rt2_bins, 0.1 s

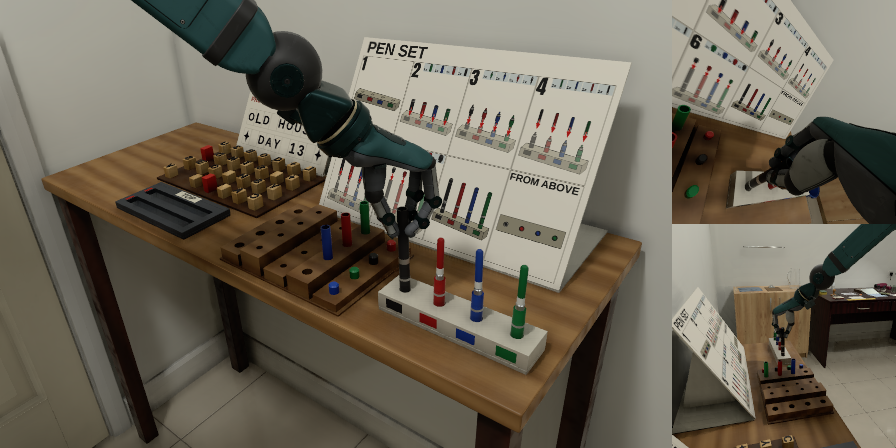R 660 -195 919, 4 -8 -100, 97 -25 6, 2, tips 18 34 125, 25 51 125, 6 52 124. Camera 323 -692 1257, 39 78 -48, 88 -48 -7

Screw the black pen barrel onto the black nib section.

0 132 127 128 130 139 131 255 128 128 128 128 128 128 128 128 128
